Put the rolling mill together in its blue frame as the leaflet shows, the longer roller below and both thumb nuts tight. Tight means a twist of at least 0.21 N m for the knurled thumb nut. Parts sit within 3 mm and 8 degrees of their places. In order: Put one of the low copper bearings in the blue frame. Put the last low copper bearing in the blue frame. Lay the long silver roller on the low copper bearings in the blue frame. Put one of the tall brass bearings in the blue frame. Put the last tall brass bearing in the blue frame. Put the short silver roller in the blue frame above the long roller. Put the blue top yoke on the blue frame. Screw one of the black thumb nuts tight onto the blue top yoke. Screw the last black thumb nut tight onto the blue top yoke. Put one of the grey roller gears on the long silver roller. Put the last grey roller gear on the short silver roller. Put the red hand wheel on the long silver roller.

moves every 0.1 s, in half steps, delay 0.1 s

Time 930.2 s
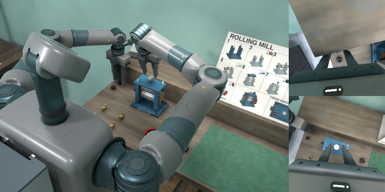C540 R515704533517593534590500457043e558652446 L475747577500600500576500435052e403662530

L500484498
hold
hold
hold
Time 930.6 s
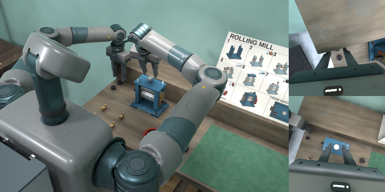C540 R515703533517593534590500457043e558652446 L475742578500600500576500435052e403660530

L500518494
L500538492502502500500
L500550494
L500544496
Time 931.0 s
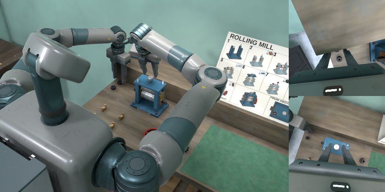C540 R515703533517593534590500457043e558652446 L475745577500600500576500435052e403661530

L500526496
hold
hold
hold
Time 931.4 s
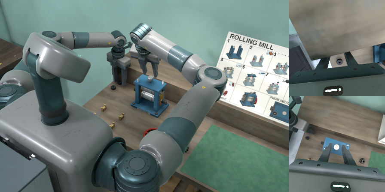C540 R515703533517593534590500457043e558652446 L475751577500600500575500434052e404664530

hold
L500480498
L500460500
L500450500
L500454498
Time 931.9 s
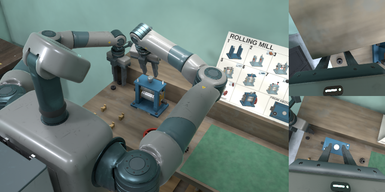C540 R515704533517593534590500457043e558652446 L475750577500600500575500434052e403663530

L500470498
hold
hold
hold
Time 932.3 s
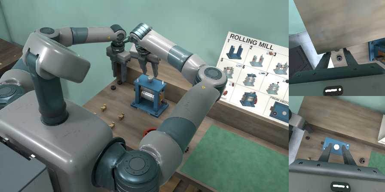C540 R515703533517593534590500457043e558652446 L475743578500600500575500434052e403660530

L500518494500498502500
L498536492
L498546494
L500540496
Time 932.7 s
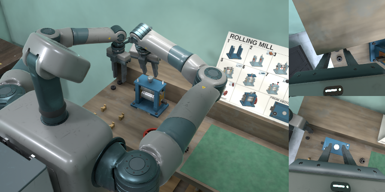C540 R515703533517593534590500457043e558652446 L475745577499600500576501435052e404662530

L500526498
hold
hold
hold
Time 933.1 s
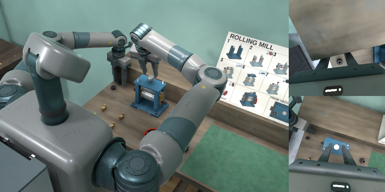C540 R515704533517593534590500457043e558652446 L475751577499600500576501435052e405665530

hold
L498478496
L498458496
L500446498
L500452496
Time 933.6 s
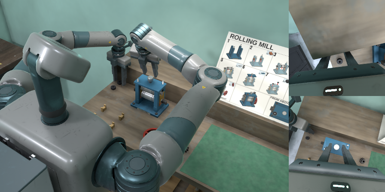C540 R515704533517593534590500457043e558652446 L475749578499600500576501435052e404663530

L500468496
L500482496
hold
hold
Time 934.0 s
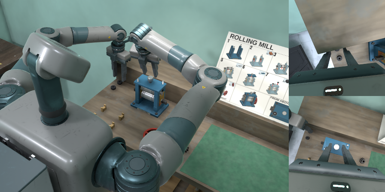C540 R515703533517593534590500457043e558652446 L475742578499600500576501435052e403660530

hold
L500520494500500498500
L500540494
L498550494
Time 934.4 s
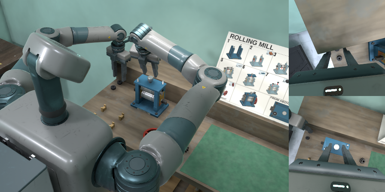C540 R515703533517593534590500457043e558652446 L475743577500600500576500435052e403660530

L498544498
L498528498
L500514496
hold
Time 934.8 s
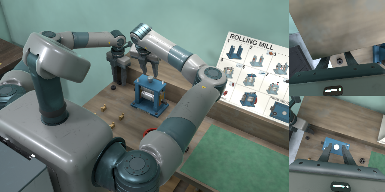C540 R515704533517593534590500457043e558652446 L475750577500600500576500435052e404665530

L500498496
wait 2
L500478496
L498458496
L500448496
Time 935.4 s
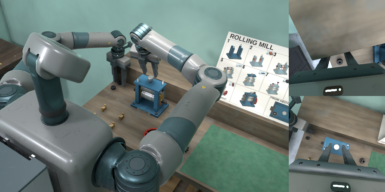C540 R515704533517593534590500457043e558652446 L475750577500600500576500435052e404665530

L498454494
L498470496
hold
hold
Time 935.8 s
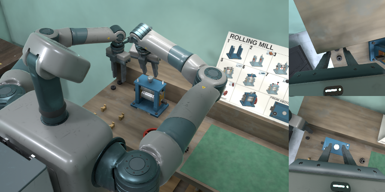C540 R515703533517593534590500457043e558652446 L475743577500600500576500435052e402661530

L500496496
hold
hold
hold
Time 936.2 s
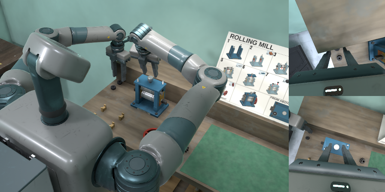C540 R515703533517593534590500457043e558652446 L475742577500600500576500435052e402661530

L500522496
L502542496500500502500
L502552496e534530495
L502544498e532526495
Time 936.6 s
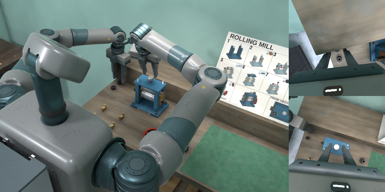C540 R515703533517593534590500457043e558652446 L475746577500600500576500435052e403662530

L500528498500502500500e528520497
Le524516497
hold
L500498496
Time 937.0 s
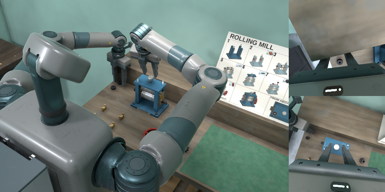C540 R515703533517593534590500457043e558652446 L475751577500600500576500435052e405664530

hold
hold
L498478496
L498460498
L498448498
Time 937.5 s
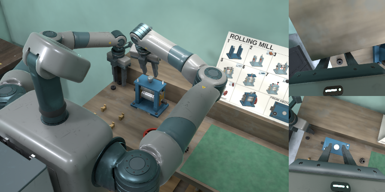C540 R515704533517593534590500457043e558652446 L475750577500600500575500434052e404664530

L500450496
L500466496
L500480496
hold
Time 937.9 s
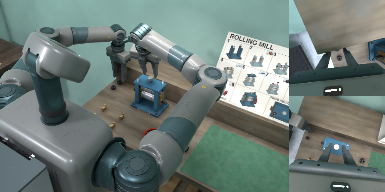C540 R515703533517593534590500457043e558652446 L475742578500600500576500434052e403660530

hold
hold
L498520496
L498542496
L498552494
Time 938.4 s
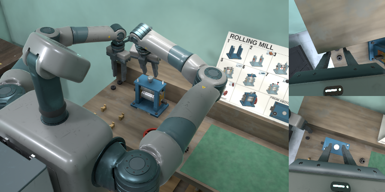C540 R515703533517593534590500457043e558652446 L475742578500600500576500434052e403660530

L498544494
L500526494
hold
L500502496
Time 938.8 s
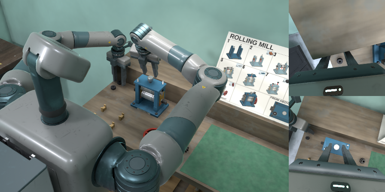C540 R515704533517593534590500457043e558652446 L474750577499600499575500434052e404664530

hold
hold
L500478496
L502458496
L502446496
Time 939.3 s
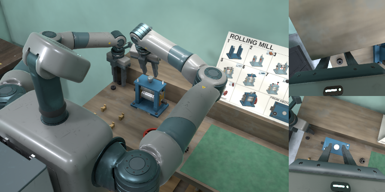C540 R515704533517593534590500457043e558652446 L474750577500600500576500434052e404664530

L500452496500498500500
L500468498
hold
L500494498
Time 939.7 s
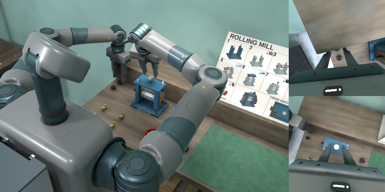C540 R515703533517593534590500457043e558652446 L475743577500600500576500435052e403661530

hold
hold
L498518496
L496538496
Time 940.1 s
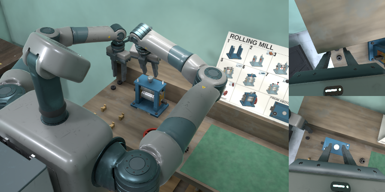C540 R515703533517593534590500457043e558652446 L475742577500600500576500435052e403660530

L496550496
L500544496
L500528494502502500500
hold
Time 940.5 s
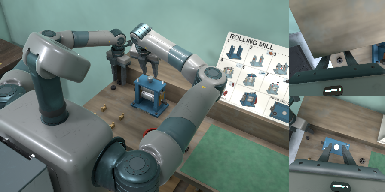C540 R515704533517593534590500457043e558652446 L474750577500600499576500435052e404664530

hold
hold
hold
L500478498
L500460498
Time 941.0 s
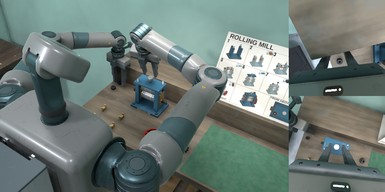C540 R515703533517593534590500457043e558652446 L474751577500600500576500435052e404665530

L500448498
L500452498
L500468498
hold
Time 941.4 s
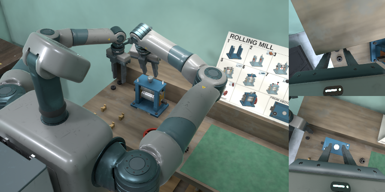C540 R515703533517593534590500457043e558652446 L474744577500600500576501434052e403661530

hold
hold
L500520496
L502540494500498498500
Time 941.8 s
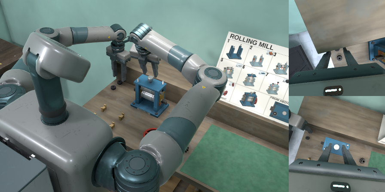C540 R515704533517593534590500457043e558652446 L475742578500600500576500435052e403660530

L502550494
L502544496
L500528496500500500500
hold
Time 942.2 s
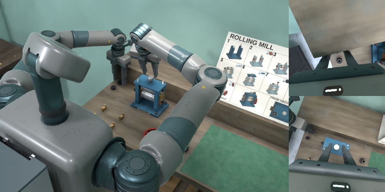C540 R515704533517593534590500457043e558652446 L475749577500600500576500435052e404664530

hold
hold
L500478498
L500458498e520478501
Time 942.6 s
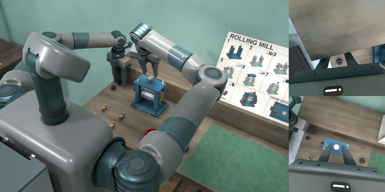C540 R515703533517593534590500457043e558652446 L475751577500600500576500435052e404665530

L500446498e516474501
L500452498
L498468498
hold
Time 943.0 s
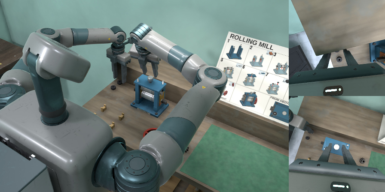C540 R515704533517593534590500457043e558652446 L475745577500600500576500435052e403661530

hold
L500498496
hold
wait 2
L498520496
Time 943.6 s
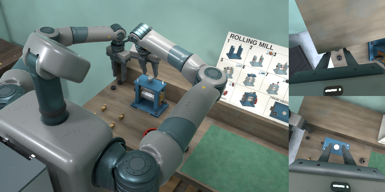C540 R515703533517593534590500457043e558652446 L475742578500600500576500435052e403660530

L498540494
L496550494
L496544494
L498526496
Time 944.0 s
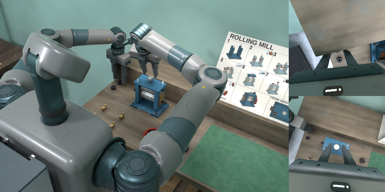C540 R515703533517593534590500457043e558652446 L475746577500600500576500435052e404663530

hold
hold
hold
L500478498
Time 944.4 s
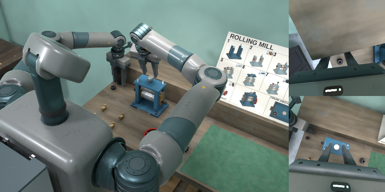C540 R515703533517593534590500457043e558652446 L474751577500600500576500435052e404664530

L500460498
L500448498
L500452496
L500466498500502502500
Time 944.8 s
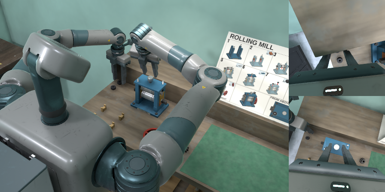C540 R515703533517593534590500457043e558652446 L475746578500600500576500435052e403662530

L500482498
hold
L500498496500500500500
hold
